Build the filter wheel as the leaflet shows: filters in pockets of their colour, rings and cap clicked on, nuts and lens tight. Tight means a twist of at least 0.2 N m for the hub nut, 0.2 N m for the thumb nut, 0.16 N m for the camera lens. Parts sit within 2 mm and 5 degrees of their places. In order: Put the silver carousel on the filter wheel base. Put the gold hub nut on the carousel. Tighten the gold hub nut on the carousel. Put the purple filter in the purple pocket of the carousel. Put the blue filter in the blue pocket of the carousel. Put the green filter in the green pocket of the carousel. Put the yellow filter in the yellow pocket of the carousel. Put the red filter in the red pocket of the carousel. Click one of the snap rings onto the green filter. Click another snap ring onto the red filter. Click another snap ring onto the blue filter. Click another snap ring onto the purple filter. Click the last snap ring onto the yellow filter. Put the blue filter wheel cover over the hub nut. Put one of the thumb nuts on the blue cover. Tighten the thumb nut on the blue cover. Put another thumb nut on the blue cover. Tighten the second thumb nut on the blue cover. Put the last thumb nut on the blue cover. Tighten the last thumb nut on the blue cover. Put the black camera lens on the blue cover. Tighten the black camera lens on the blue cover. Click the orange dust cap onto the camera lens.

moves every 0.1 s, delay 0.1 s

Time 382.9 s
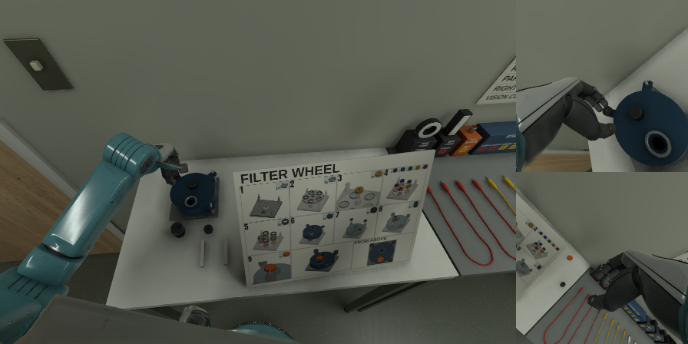C552 R626570312500600500479500598034t515522625i524572625m506571625e626567235 L441630347500600500507500400036t515478624i524428625m506427625e406602262 E510552

L511504470500535499500
L511503470500535499500
L512503470499534500500
L513504470499534500500
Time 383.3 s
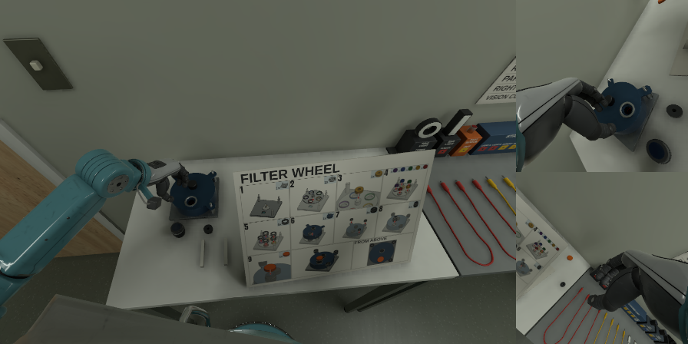C552 R626570312500600500479500598034t515522625i524572625m506571625e626567235 L446632334500600501456500410036t515478624i524428625m506427625e391594255 E510552

L515505470499535499500
L516506470499535499500
L520507473500534499500
L524509477500532499500
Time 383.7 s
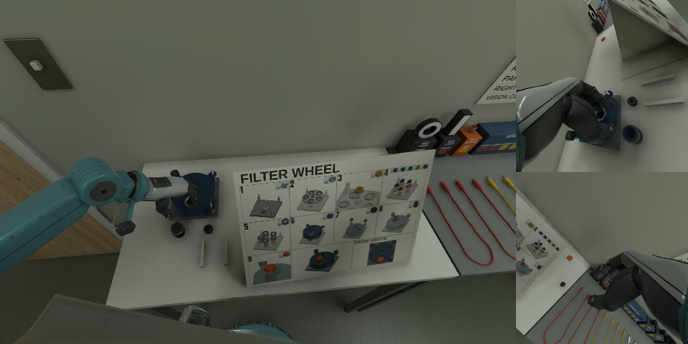C552 R626570312500600500479500598034t515522625i524572625m506571625e626567235 L452634321500600500418500443036t515478624i524428625m506427625e383585256 E510552

L529511491499523500500
L530513504499513500500
L520514507
L506513502
